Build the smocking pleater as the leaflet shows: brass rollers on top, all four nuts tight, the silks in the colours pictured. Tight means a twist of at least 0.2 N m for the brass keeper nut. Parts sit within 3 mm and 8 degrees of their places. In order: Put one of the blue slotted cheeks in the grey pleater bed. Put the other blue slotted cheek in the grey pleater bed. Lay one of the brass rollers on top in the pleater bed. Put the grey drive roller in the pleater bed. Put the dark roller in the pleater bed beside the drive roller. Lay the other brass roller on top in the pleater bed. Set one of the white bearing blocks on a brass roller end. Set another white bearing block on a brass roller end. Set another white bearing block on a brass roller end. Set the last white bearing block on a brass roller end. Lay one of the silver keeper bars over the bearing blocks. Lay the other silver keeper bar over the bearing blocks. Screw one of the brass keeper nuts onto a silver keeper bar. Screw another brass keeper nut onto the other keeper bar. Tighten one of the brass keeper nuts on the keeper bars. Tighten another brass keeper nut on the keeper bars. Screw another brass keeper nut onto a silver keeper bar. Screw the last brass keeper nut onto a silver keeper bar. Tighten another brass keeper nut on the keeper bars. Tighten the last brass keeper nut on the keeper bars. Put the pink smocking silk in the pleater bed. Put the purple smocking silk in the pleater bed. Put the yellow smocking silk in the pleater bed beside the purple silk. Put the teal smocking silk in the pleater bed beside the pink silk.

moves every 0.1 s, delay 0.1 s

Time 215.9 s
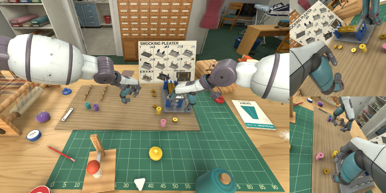C541 R543617364500600500415500552035t522530654i533584655m509586655e653534282 L479619382499600500437500423014t525466633i526417635m509446593e375517310 E500541

R497531498500499501500t500501500m500499500 L449506497499518500500e466512471
R500524499t500501500m501499500 L450506497499517500500e462534469
R500514500 L447507497499517500500e462547467
Rm500499500 L442509496499518500500e467544467
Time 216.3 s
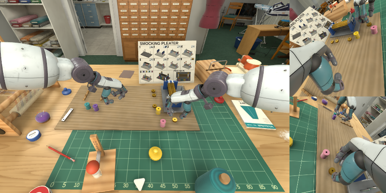C541 R541628363500600500413500550031t522532653i533583655m509584655e650539285 L458621381499600501420499440014t525466633i526417635m509446593e359523297 E500541

L441505497499519499500e476528472
L443506496499519499500e483520478
L445508495499519500500e486518481
L445505496499519500500e489514484
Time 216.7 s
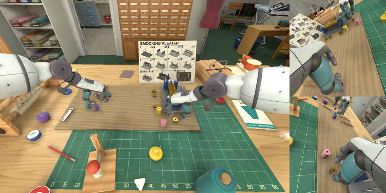C541 R541629363500600500414500550030t522532653i533583655m509583655e651540286 L435624379500600501407500463014t525466633i526417635m509446593e349536285 E500541

L444506495498519501500e493512489
L444506496499519501500e495509492
L444507496499519500500e498507497
L445507496499519500500e500506500
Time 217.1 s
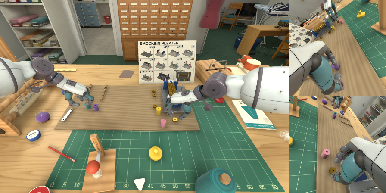C541 R541629363500600500414499550030t522532653i533583655m509583654e651540285 L413626377500600501401500489014t525466633i526417635m509446593e345541279 E500541

L449507496498517501500
L455510497499515501500
L469515498499511501500
L484517500499506501500
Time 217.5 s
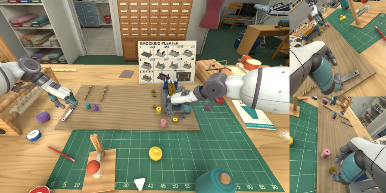C541 R541629363500600500414500550030t522532653i533583655m509583655e651540286 L393629376500600501401500512014t525466633i526417635m509446593e344545279 E500541

L495514500
L499507500
hold
hold
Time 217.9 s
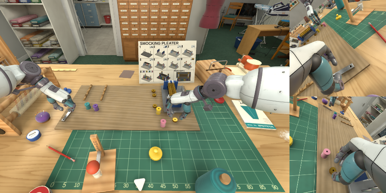C541 R541629363500600500414500550030t522532653i533583655m509583654e651540285 L390634375500600500401500515014t525466633i526417635m509446593e345547280 E500541

hold
L500507498
L501514496e500501500
L501517496
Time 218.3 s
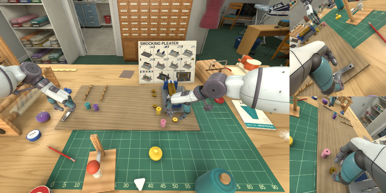C541 R541629363500600500414500550030t522532653i533583655m509583655e651540286 L390635375499600500401499515014t525466633i526417635m509446593e345547280 E500541

L501514498
L500512499
L500511500
L500507501
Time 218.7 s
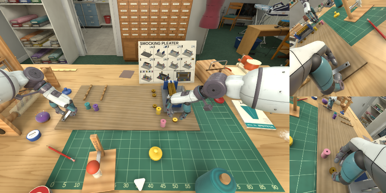C541 R541629363500600500414500550030t522532653i533583655m509583655e651540285 L391641374499600500401499515014t525466633i526417635m509446593e346549280 E500541

L501503500
hold
Lt500499500i500501501
Lt499496500i500504501
hold
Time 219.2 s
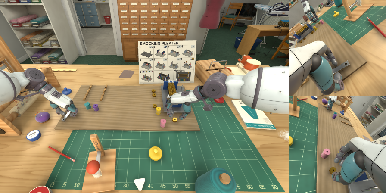C541 R541629363500600500414500550030t522532653i533583655m509583655e651540286 L391642374499600500401499515014t525466633i526418635m509446593e346549281 E500541

Lt500496500i501505500
Li500505500
Li500505500
R500500500 Lt500498500i500504501
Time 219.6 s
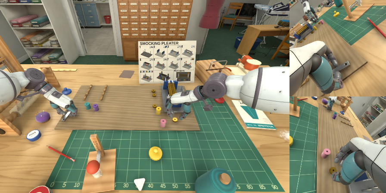C541 R541629363500600500414500550030t522532653i533583655m509583654e651540286 L391642374499600500401499515006t524462633i527424635m509446593e346549281 E500541

Lt500497500i501504501
Lt500501500i500500501
Lt501496498i501504498m500500499
Lt501491495i501508495m500500496
